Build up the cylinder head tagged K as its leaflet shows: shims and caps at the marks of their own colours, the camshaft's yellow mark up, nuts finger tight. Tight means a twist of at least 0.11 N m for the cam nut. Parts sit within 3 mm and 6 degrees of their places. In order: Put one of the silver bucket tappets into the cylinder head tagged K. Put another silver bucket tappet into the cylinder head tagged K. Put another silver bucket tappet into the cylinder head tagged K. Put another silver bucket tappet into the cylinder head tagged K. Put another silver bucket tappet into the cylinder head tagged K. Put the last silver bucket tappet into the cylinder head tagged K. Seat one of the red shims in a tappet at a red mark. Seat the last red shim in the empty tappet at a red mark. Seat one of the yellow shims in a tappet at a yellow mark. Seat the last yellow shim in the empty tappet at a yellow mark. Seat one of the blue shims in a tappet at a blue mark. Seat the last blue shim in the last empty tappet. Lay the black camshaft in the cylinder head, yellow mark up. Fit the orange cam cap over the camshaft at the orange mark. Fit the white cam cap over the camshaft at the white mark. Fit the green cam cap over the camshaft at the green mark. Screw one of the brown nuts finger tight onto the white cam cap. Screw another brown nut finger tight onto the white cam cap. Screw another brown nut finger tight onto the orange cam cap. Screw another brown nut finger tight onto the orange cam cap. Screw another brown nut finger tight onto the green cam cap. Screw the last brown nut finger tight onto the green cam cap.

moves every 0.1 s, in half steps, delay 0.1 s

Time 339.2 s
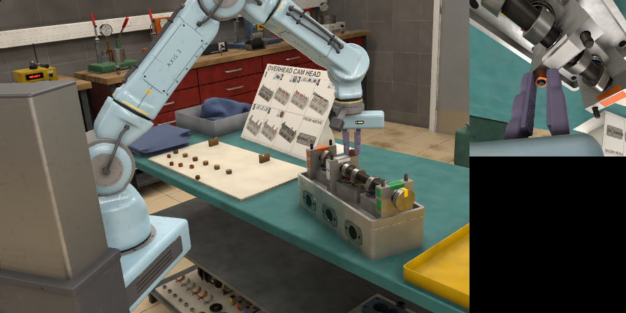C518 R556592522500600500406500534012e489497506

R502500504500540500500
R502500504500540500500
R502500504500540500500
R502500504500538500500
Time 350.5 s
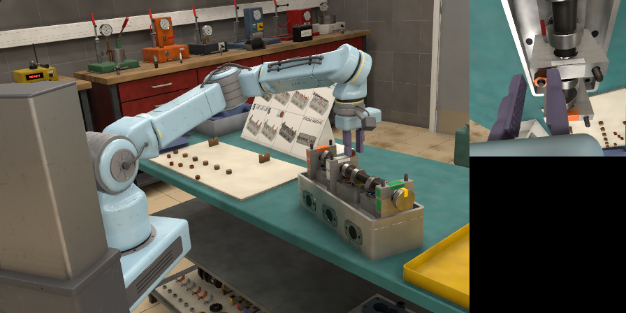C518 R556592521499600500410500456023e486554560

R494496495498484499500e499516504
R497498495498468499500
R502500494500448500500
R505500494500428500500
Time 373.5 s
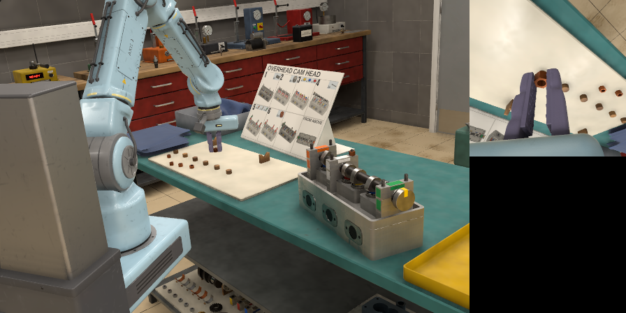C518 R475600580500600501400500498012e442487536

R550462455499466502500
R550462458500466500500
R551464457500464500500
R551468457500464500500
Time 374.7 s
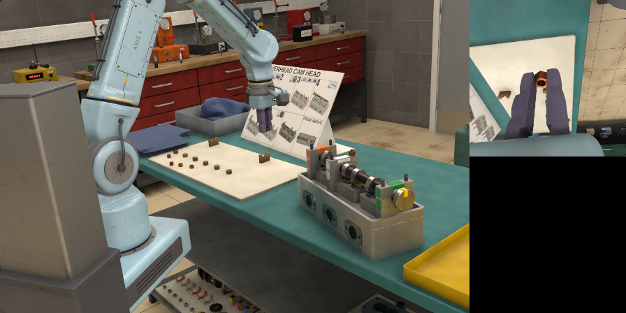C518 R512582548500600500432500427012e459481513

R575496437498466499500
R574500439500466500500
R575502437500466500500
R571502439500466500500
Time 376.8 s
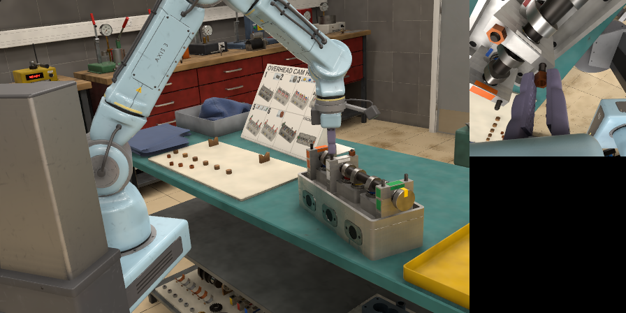C518 R545589515500600500479500402012e482489495

R500506500e503502500
R500506500e503502500
R500506500e503502500
R500506500
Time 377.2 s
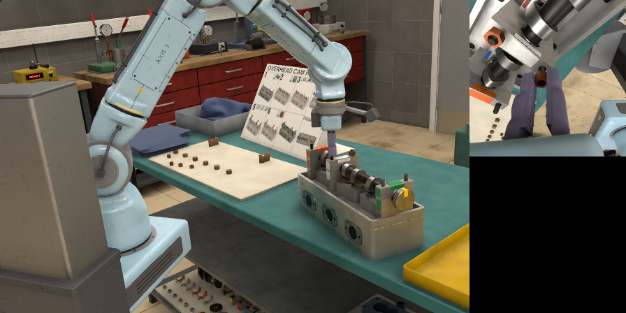C518 R545590515500600500479500402012e483490495

R500506500
R500504500
R500504500e505502491
R500504500e506502487
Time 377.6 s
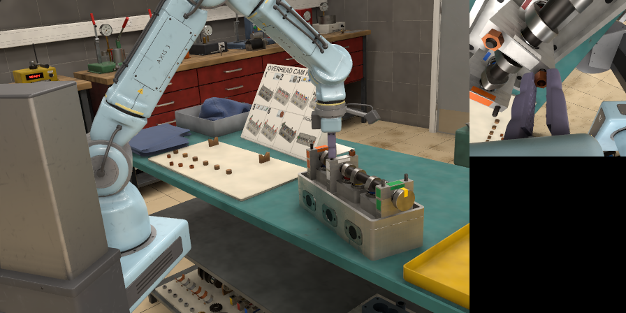C518 R545591515500600500479500402012e484490494

Re503502490
R500502500
R500502500
R500504500
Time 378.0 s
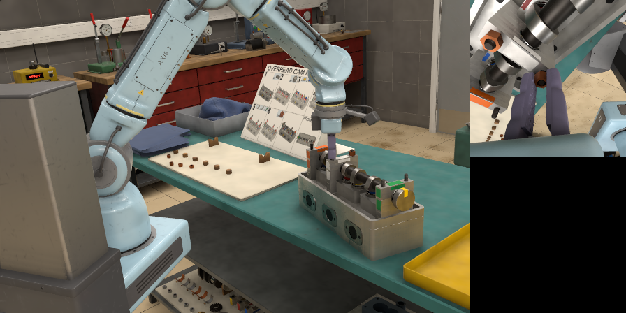C518 R545592515500600500479500402012e484491493

hold
R500500500
hold
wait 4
R500500500498508499500
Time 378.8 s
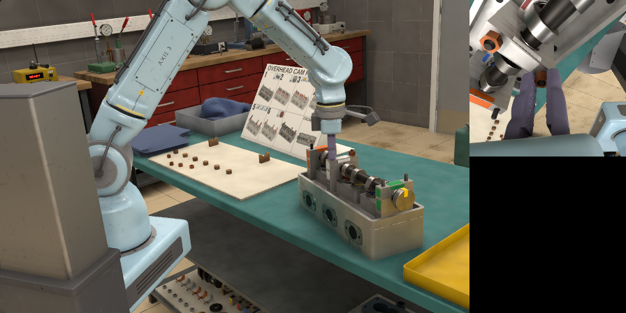C518 R545592515500600500478500402012e484491493

R500500500498516499500
R499500502500526500500
R499500502500534500500
R499500502500544500500
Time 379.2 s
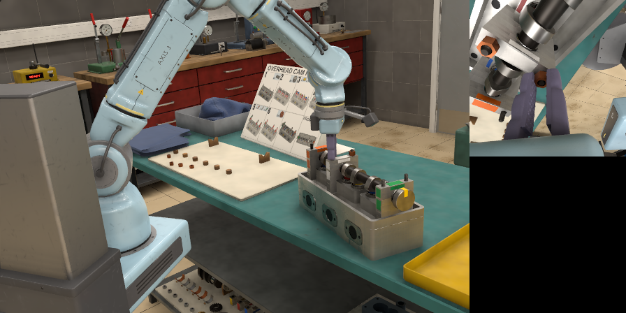C518 R545592516500600500461500408012e484490495

R499500502500552500500
R499500502500554500500
R497500503500554500500
R497500503500554500500
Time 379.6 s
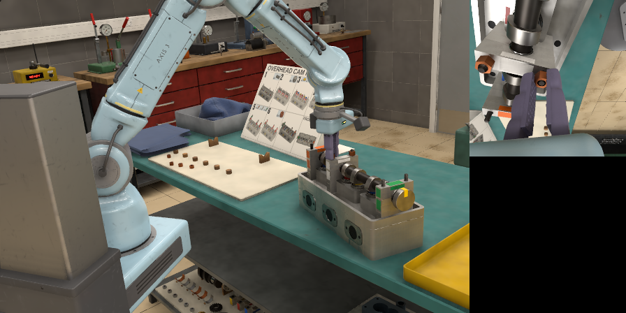C518 R544592516500600500428500430012e482490498

R499500504500556500500
R499500504500556500500
R500500503500556500500
R500500503500554500500
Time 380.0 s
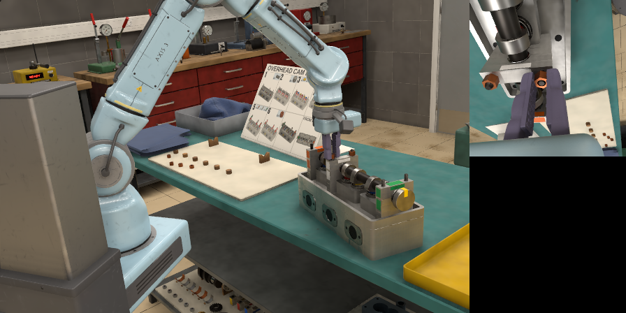C518 R544592516500600500406500466012e481490502

R500500503500554500500
R502500504500556500500
R502500504500554500500
R502500504501554498500
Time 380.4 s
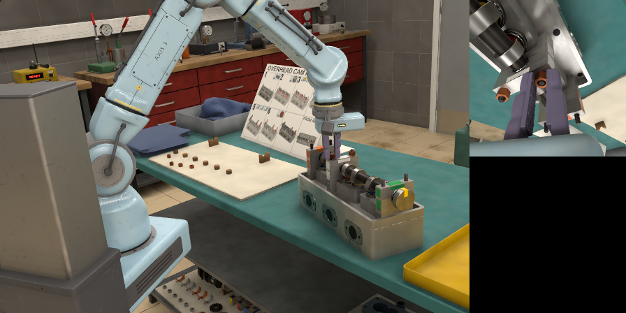C518 R544592517500600500400500507012e480491506

R502498504501556498500
R502498504500556500500
R502498504498556499500
R505498504500556500500
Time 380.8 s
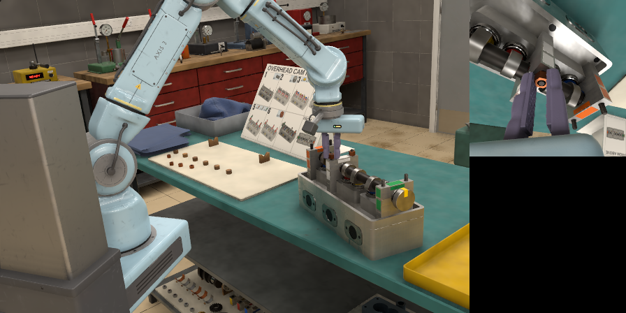C518 R544592517500600500412500547012e479491510

R505498504500554500500
R505498504500554500500e494506526
R505498504501554498500e493506528
R505498504500554497500
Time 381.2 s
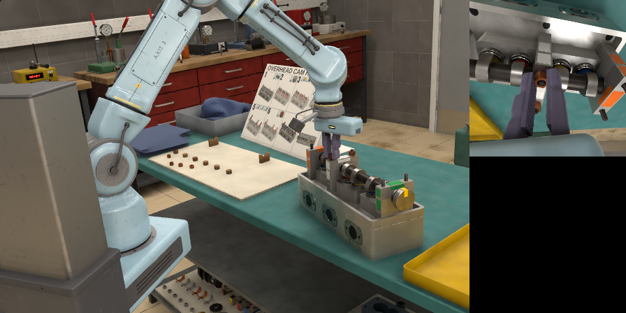C518 R544592518500600500439500579012e478493515

R506498502498554499500
R506498502500554500500
R506498502500554500500
R506498502500554500500
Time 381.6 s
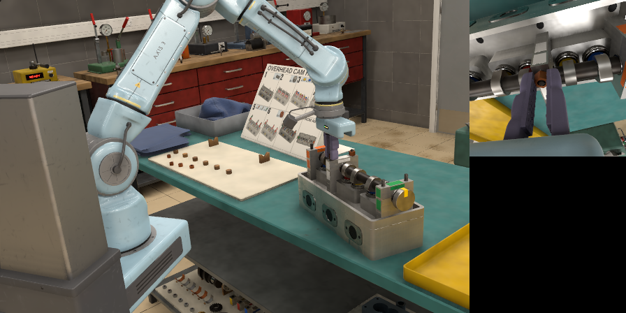C518 R544592518500600500476500597012e478494520

R506498499501556498500
R506498499500554497500
R506498499500554500500
R506498499500556500500
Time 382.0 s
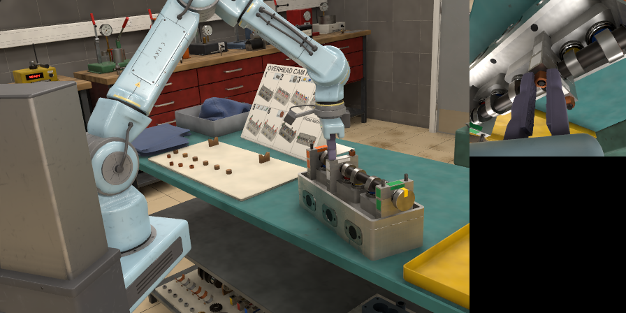C518 R545592518500600500517500598012e477496525

R506498499500556500500
R506498499500554500500
R506498499500554497500
R504498498500554497500
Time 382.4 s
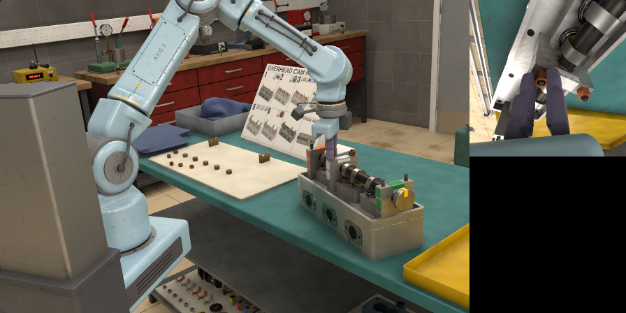C518 R546592518500600500552500586012e477498528

R505498497500556500500
R505498497500556500500
R505498497500554500500
R503498497500554500500e498520527
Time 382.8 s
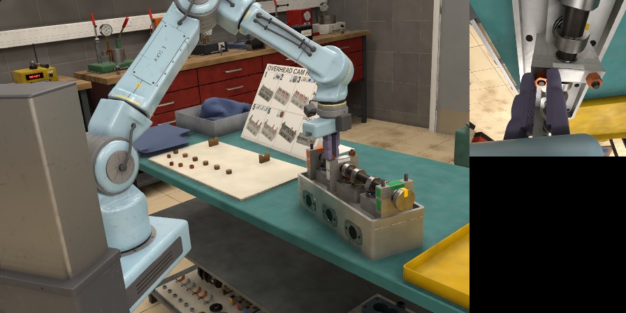C518 R546592518500600500585500553012e476502534

R503498497501556498500e497520529
R503498497501556498500
R503498497500554500500
R503498497500554500500
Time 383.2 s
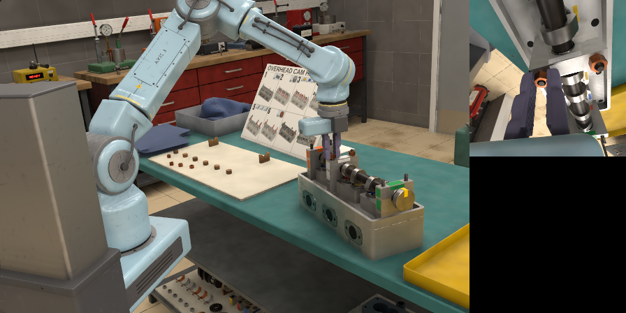C518 R546592517500600500599500514012e476506540

R501498496500556500500
R501498496500556500500
R501498496498556499500
R500498497498554499500
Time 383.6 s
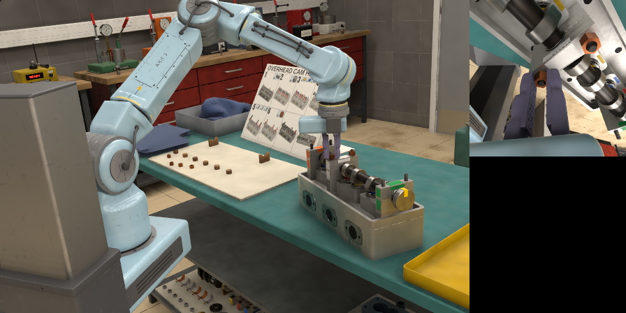C518 R546592517500600500596500472012e476511545

R500498497500556500500
R500498497501556498500
R500498497501554498500
R500498497500554500500
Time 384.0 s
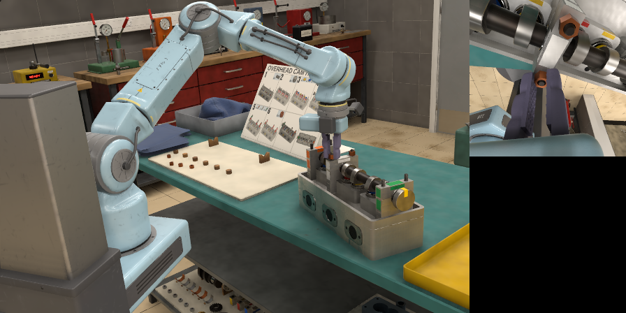C518 R546592516500600500577500436012e476516549

R500498497500556500500e501532524
R500498497501554498500
R500498497501554498500
R498498499500556500500
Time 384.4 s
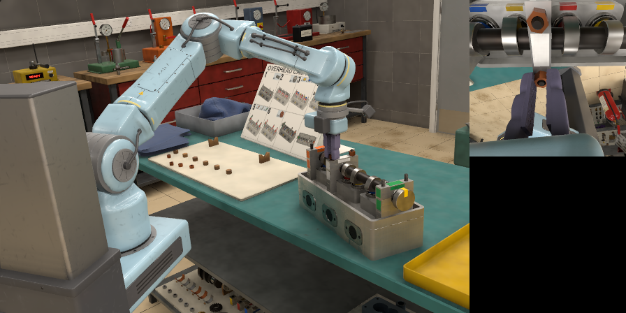C518 R546592516500600500544500410012e476523554

R498498499498556499500
R498498499498556499500
R498498499501552498500
R498498499501548498500
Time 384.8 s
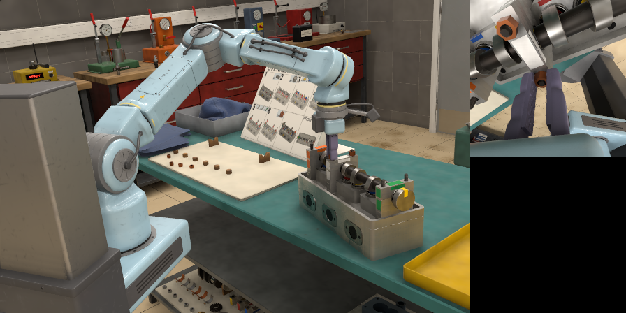C518 R545592515500600500504500400012e476529558

R498498499500540500500
R500498500500528500500
R500498500498520499500
R500498500500510500500
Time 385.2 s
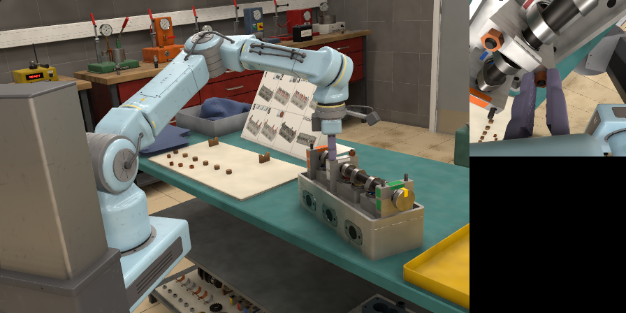C518 R545592515500600499480499402012e477533560

hold
hold
R500500500500500500500
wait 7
R500500500500500500515
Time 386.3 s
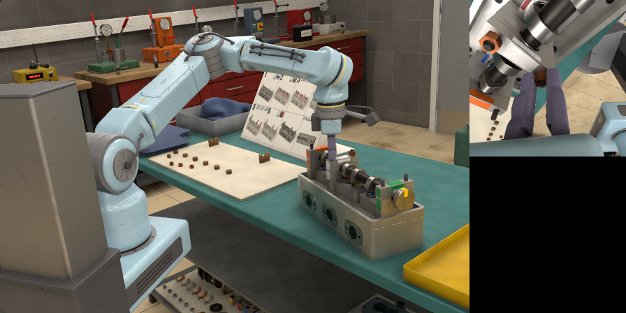C518 R545592515500600500478500402012e477533560

R500500500500500500511
hold
hold
R500500500
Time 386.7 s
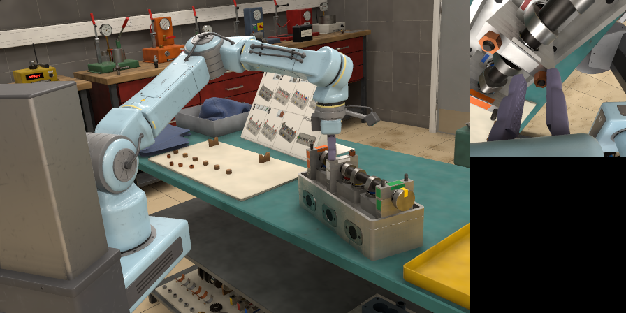C518 R545592515500600499478499402023e477533560

R498498496
R498498493501496498500
R499498492501480498500
R502498494500462500500
R505498497500440500500
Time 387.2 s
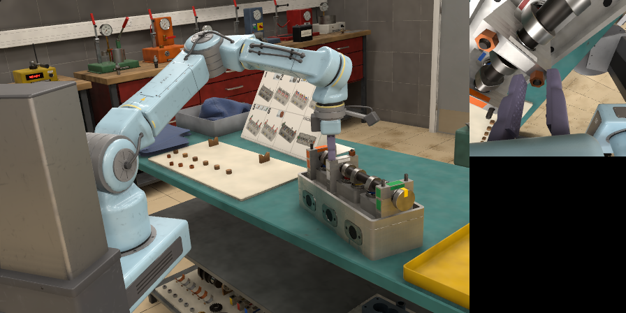C518 R545592514501600500489500401023e477529558

R507498501500422500500
R510498503500406500500
R511500506500392500500
R509500508500388500500
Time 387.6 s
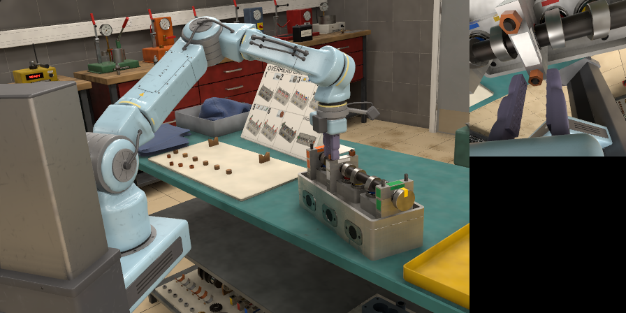C518 R546592514501600500550500413023e477519551

R506498508498388499500e499454463
R505498509498386499500
R504500511500388500500
R501500511500390500500
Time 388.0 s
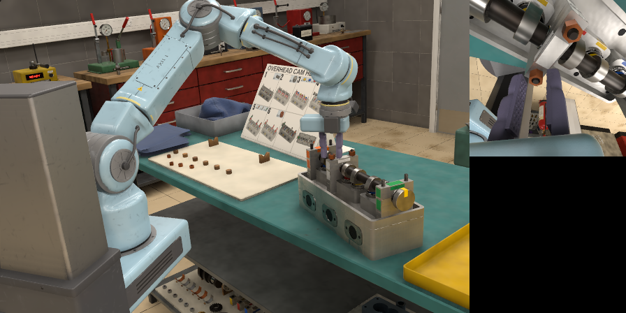C518 R548592516501600500598499480023e477509542

R498500512500390500500
R494498511498386499500
R494498508498388499500
R492500506498388499500
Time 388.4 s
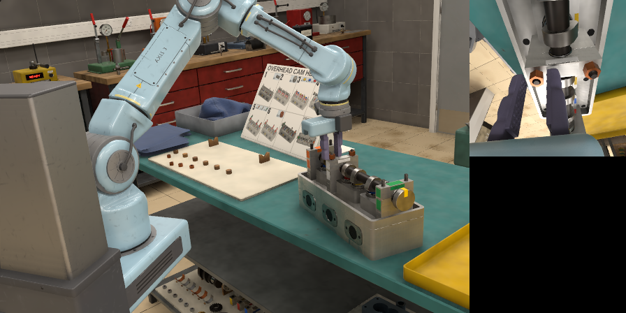C518 R547591518501600501580499560023e477500531

R491500505499388502500
R489500504499388502500e499478460
R490500502498390499500e499480463
R489500501498388499500e500478459
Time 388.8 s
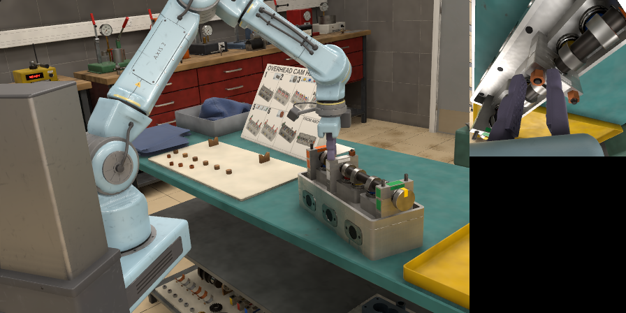C518 R545592519500600500508500600023e477495522

R490498497500388500500e503480456
R491500495500386500500
R492500494500388500500
R494498492498388499500
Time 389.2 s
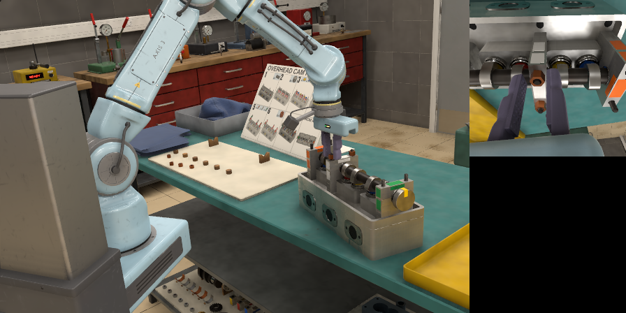C518 R543592519500600500431500572023e478491513

R495500491498388499500
R496500489500388500500
R500500487500388500500
R502500488500388500500
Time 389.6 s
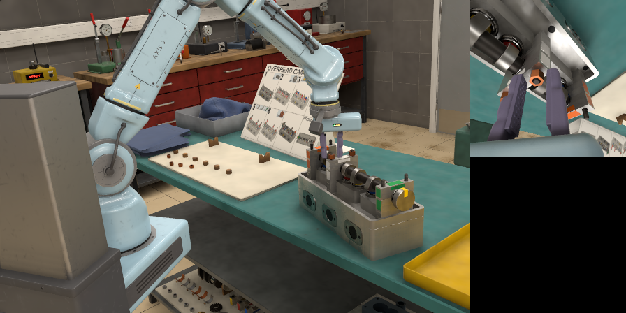C518 R542591517500600500400500496023e480489503

R503500490500388500500
R505500491500400500500
R508500494500412500500
R507502498500426500500
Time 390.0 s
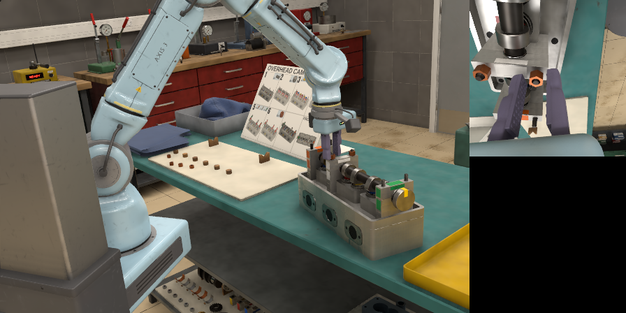C518 R543591515500600500433500426023e482489495

R507502498500438500500
R506502499500454500500
R504502501500466500500
R502502501500478500500
